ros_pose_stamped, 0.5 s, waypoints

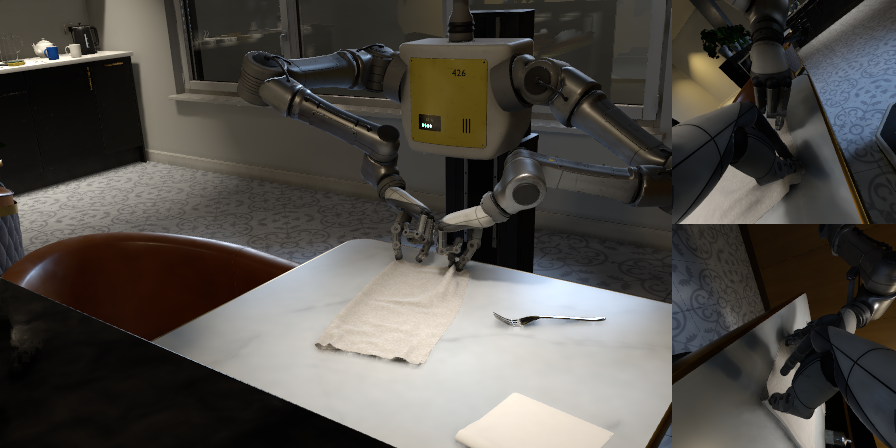R 470 109 24, 60 16 -79, -19 98 5, 16, tips 15 28 134, 16 73 135, 7 47 80, -11 44 72. L 453 206 19, 6 -16 -99, -25 95 -17, 0, tips 17 -39 135, 18 -53 135, 7 -47 73, -11 -44 65. Camera 1631 878 588, -72 -61 -33, -62 78 -6
right_pose: {position: {x: 0.4698, y: 0.1087, z: 0.0237}, orientation: {x: -0.084, y: 0.941, z: 0.057, w: 0.323}}
right_gripper: {position: 0.0165}
right_thumb: {thumb_x: 0.0148, thumb_y: 0.0275, thumb_z: 0.1340}
right_index: {index_x: 0.0161, index_y: 0.0735, index_z: 0.1355}
right_middle: {middle_x: 0.0070, middle_y: 0.0469, middle_z: 0.0802}
right_ring: {ring_x: -0.0107, ring_y: 0.0435, ring_z: 0.0716}
left_pose: {position: {x: 0.4527, y: 0.2064, z: 0.0188}, orientation: {x: -0.128, y: 0.988, z: -0.081, w: 0.021}}
left_gripper: {position: 0.0000}
left_thumb: {thumb_x: 0.0166, thumb_y: -0.0386, thumb_z: 0.1345}
left_index: {index_x: 0.0185, index_y: -0.0534, index_z: 0.1351}
left_middle: {middle_x: 0.0067, middle_y: -0.0474, middle_z: 0.0730}
left_ring: {ring_x: -0.0107, ring_y: -0.0438, ring_z: 0.0649}

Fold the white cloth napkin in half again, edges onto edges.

right_pose: {position: {x: 0.4702, y: 0.1086, z: 0.0199}, orientation: {x: -0.083, y: 0.942, z: 0.059, w: 0.321}}
right_gripper: {position: 0.0169}
right_thumb: {thumb_x: 0.0146, thumb_y: 0.0272, thumb_z: 0.1340}
right_index: {index_x: 0.0158, index_y: 0.0740, index_z: 0.1355}
right_middle: {middle_x: 0.0070, middle_y: 0.0469, middle_z: 0.0805}
right_ring: {ring_x: -0.0107, ring_y: 0.0434, ring_z: 0.0710}
left_pose: {position: {x: 0.4530, y: 0.2061, z: 0.0175}, orientation: {x: -0.128, y: 0.985, z: -0.110, w: 0.022}}
left_thumb: {thumb_x: 0.0195, thumb_y: -0.0656, thumb_z: 0.1238}
left_index: {index_x: 0.0236, index_y: -0.0278, index_z: 0.1225}
left_middle: {middle_x: 0.0067, middle_y: -0.0485, middle_z: 0.0680}
left_ring: {ring_x: -0.0107, ring_y: -0.0452, ring_z: 0.0609}
